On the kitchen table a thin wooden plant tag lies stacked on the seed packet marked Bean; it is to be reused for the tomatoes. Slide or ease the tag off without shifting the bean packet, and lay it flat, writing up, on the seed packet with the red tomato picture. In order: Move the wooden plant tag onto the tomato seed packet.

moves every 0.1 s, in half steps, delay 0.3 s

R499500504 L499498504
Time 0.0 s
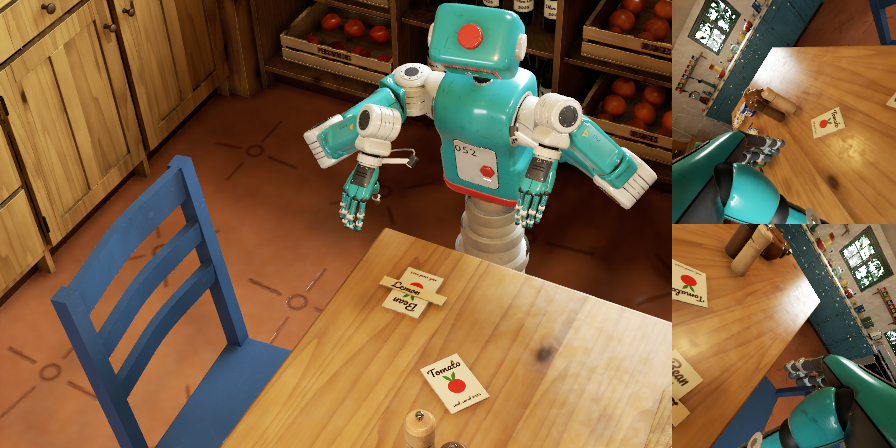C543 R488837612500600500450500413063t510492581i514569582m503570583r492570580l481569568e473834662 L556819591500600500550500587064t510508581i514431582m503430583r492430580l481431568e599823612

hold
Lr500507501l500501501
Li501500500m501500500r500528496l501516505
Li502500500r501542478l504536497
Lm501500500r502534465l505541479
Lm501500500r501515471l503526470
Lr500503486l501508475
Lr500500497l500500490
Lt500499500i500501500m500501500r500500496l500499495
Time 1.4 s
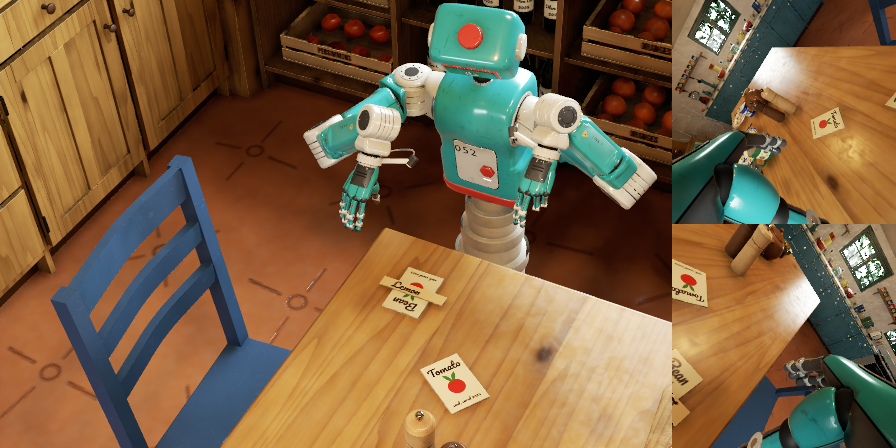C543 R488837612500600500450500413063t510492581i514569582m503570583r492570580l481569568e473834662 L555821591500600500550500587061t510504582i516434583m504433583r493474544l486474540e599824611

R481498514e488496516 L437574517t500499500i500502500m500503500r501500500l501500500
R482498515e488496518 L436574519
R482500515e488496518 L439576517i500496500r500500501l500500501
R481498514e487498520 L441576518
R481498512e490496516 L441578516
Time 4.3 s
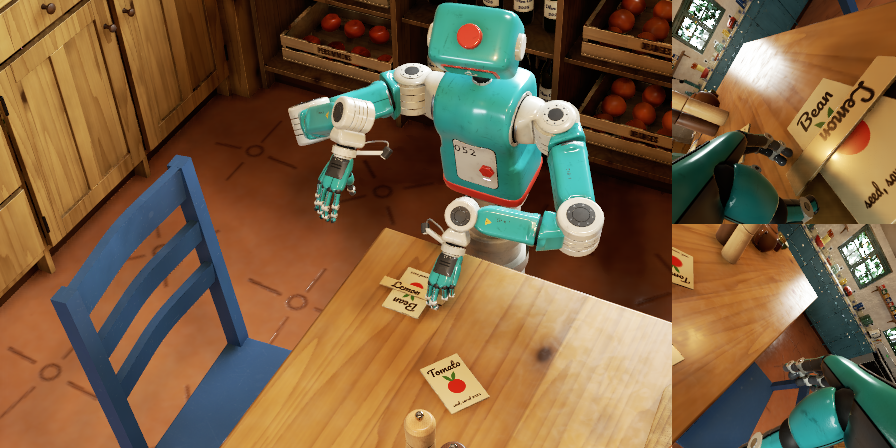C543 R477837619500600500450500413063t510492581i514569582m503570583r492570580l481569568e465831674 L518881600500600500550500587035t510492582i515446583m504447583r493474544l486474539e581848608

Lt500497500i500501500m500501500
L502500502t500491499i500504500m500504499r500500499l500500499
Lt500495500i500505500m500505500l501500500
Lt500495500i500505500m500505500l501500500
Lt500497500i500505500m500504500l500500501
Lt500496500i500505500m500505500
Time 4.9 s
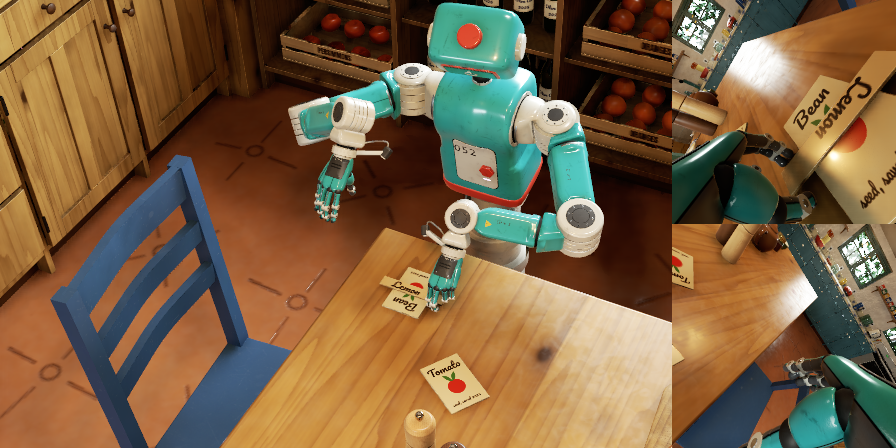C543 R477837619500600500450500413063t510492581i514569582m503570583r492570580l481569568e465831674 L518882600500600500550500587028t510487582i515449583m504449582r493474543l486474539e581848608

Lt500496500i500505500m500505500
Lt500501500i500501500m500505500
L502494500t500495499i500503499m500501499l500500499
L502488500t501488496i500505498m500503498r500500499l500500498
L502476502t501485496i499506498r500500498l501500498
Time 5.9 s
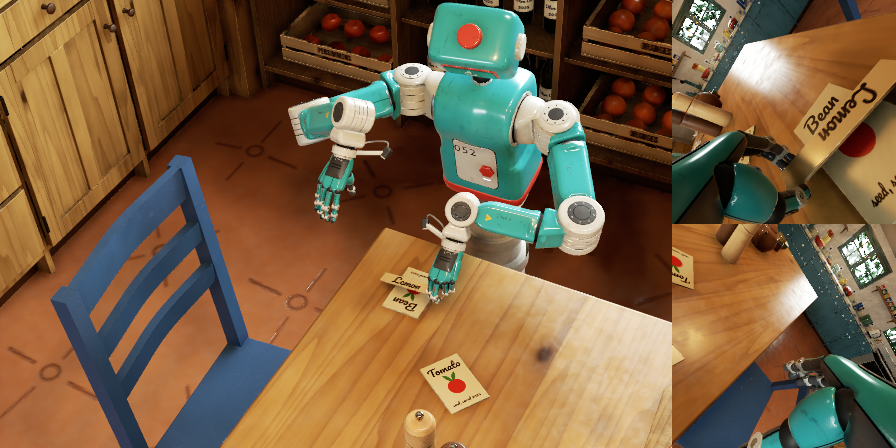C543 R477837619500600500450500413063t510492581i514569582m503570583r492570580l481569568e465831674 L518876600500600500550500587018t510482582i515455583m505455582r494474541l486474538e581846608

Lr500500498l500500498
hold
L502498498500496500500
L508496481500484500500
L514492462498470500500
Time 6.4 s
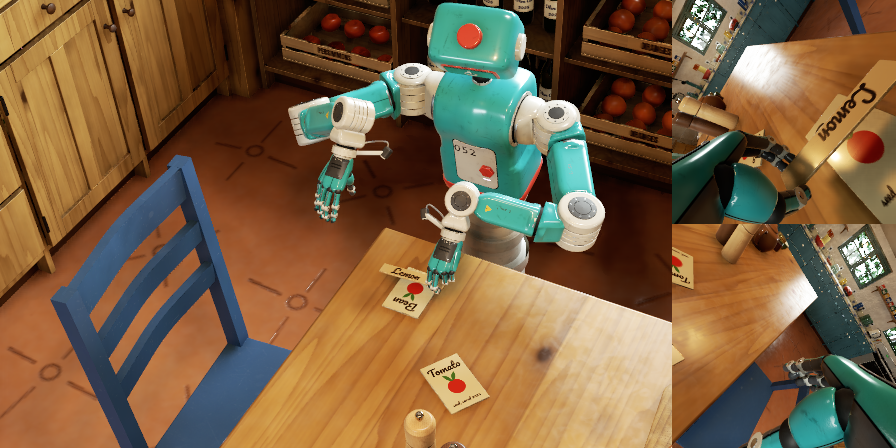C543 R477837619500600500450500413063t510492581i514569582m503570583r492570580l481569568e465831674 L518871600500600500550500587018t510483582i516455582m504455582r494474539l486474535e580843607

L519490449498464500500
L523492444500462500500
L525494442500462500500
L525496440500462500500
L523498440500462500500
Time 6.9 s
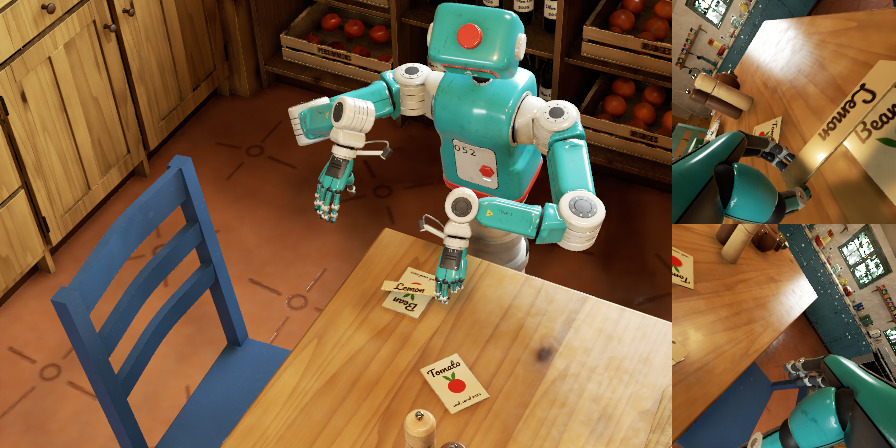C543 R477837619500600500450500413063t510492581i514569582m503570583r492570580l481569568e465831674 L521870591500600500530500595018t510483582i516455582m504455582r494474538l486474534e580843607

L523500440498464500500
L523502440498464500500
L523504440500462502500
L523506442498462502500
L522508445498464500500
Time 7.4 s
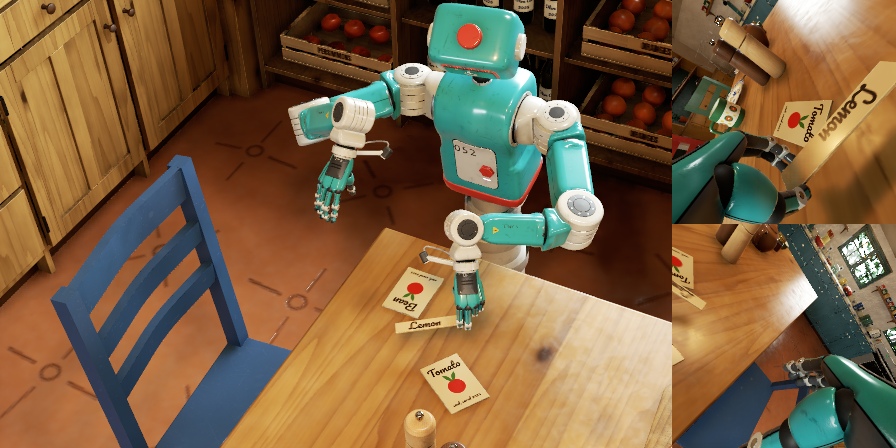C543 R477837619500600500450500413063t510492581i514569582m503570583r492570580l481569568e465831674 L528870575501600500496500600018t510483582i516455582m504455582r494474538l486474534e579842607

L519510453500464500500
L516510467500466500500
L510506484498478500500
hold
hold
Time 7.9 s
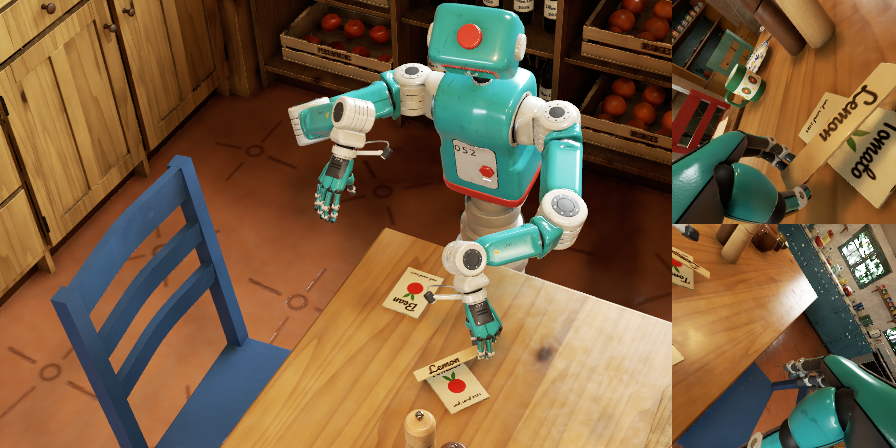C543 R477837618500600500450500413063t510492581i514569582m503570583r492570580l481569568e465830674 L533872560500600500462500593018t510483582i516455582m504455582r494474538l486474534e572841607

hold
hold
hold
L503500507
hold
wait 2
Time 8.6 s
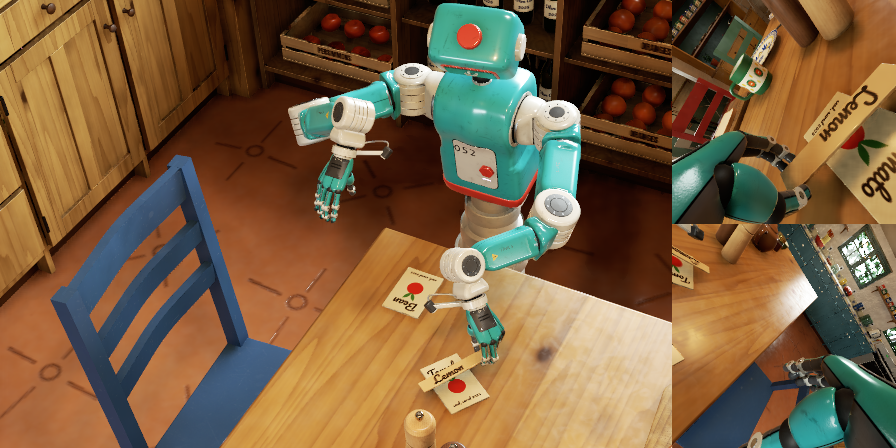C543 R477837619500600500450500413063t510492581i514569582m503570583r492570580l481569568e465830674 L533873558500600500456501590018t510483582i516455582m504455582r494474538l486474534e569841608

L503514505
L503530505
L501532504
L501526504
L503518505
L503512503
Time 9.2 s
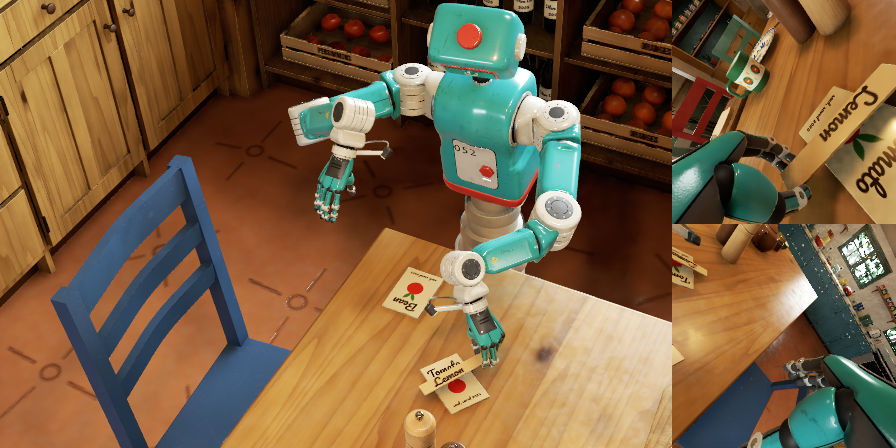C543 R477837619500600500450500413063t510492581i514569582m503570583r492570580l481569568e465830674 L534876559500600500456501590018t510483582i516455582m504455582r494474538l486474534e570843608

hold
hold
L501498504
hold
Lt501490498i499505499m500504499r500499500
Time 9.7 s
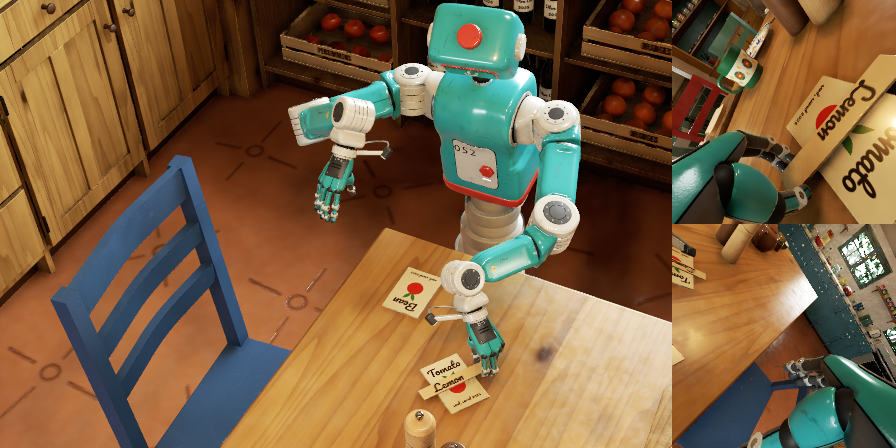C543 R477837619500600500450500413063t510492581i514569582m503570583r492570580l481569568e465830674 L534881559500600500456501590018t510483582i516455582m504455582r494474538l486474534e569845608

Lt500497500i500502500m500501500r500499500
L503496505t500501500i500499500m500499500r500501500
L503494505t500503500i500497500m500497500r500501500
L503490503t500500499i500500499m500500499
L503476503t500501500i500499500m500499500e493482496
L505460503t500506500i500494500m500494500r500500501l500500502
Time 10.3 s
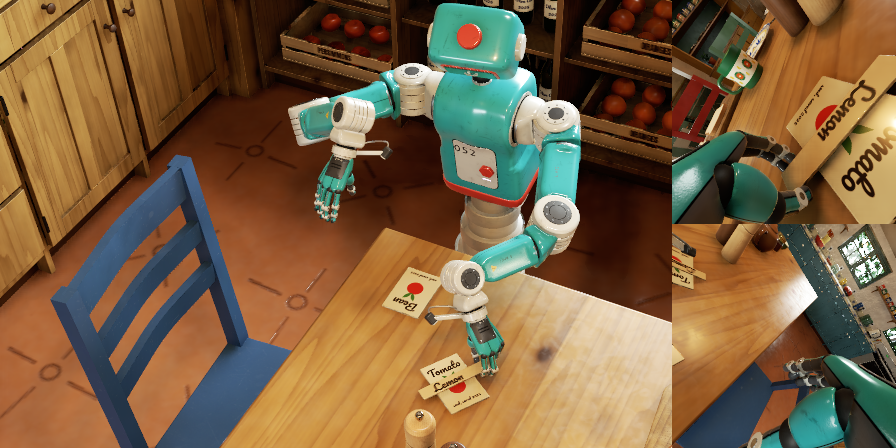C543 R477837619500600500450500413063t510492581i514569582m503570583r492570580l481569568e465830674 L534881559500600500456501590021t510484582i516454583m504454583r494474538l486474534e569845608

L515438505t500518500i500481500m500482500r500499503
L526422510t500522499i500480500m500478500r500500503l500499503
L545422512l500500502
L556430514i500493499r500500501l500500502
L556448514r500500501l500501502
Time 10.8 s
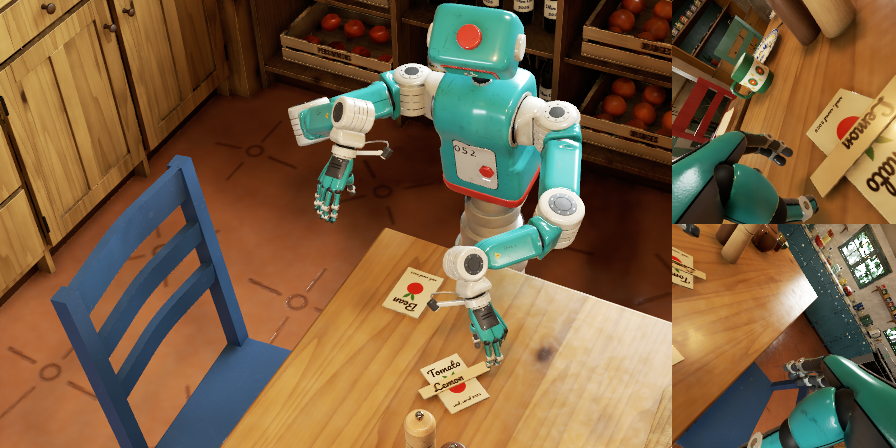C543 R477837619500600500450500413063t510492581i514569582m503570583r492570580l481569568e465831674 L535870559500600499456501590044t510495583i516442583m504442583r494474540l486474536e571841607

L548466513r500500501l500500501
L529482508r500500501l500500501
Lr500499502
hold
hold
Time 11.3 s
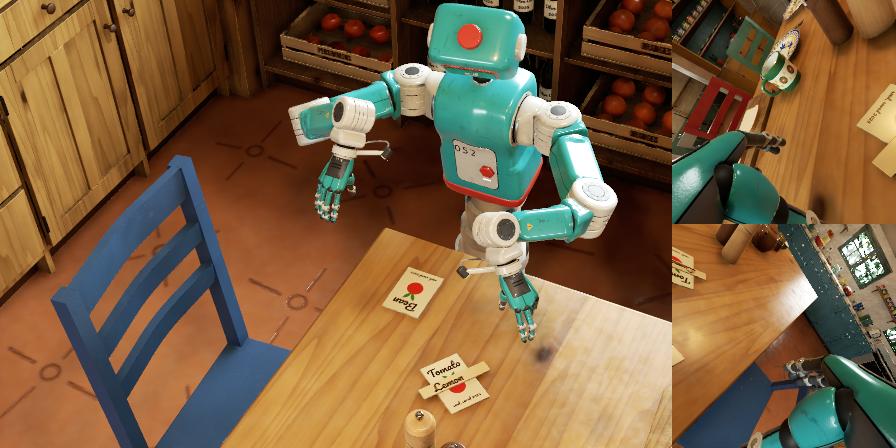C543 R477837619500600500450500413063t510492581i514569582m503570583r492570580l481569568e465831674 L548856562500600499456501590064t510508581i516431582m504430582r494474542l486474539e584835607

hold
hold
hold
hold
hold
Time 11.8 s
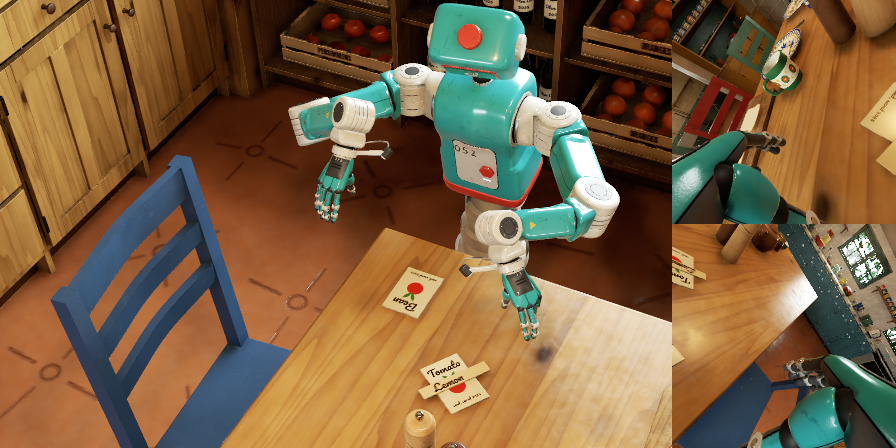C543 R477837618500600500450500413063t510492581i514569582m503570583r492570580l481569568e465831674 L548856562500600500456501590064t510508581i516431582m504430582r494473544l486474539e585835607

hold
hold
hold
hold
hold
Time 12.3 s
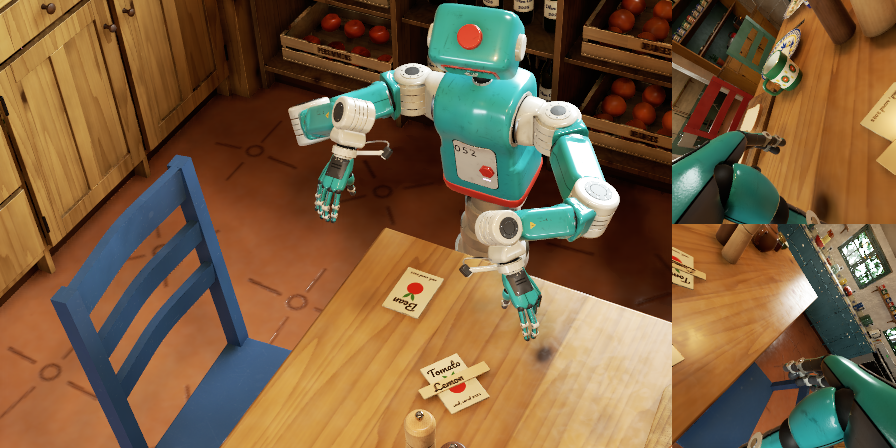C543 R477837618500600500450500413063t510492581i514569582m503570583r492570580l481569568e465831674 L548856562500600500456501590064t510508581i516431582m504430582r494473544l486474539e585835607

done
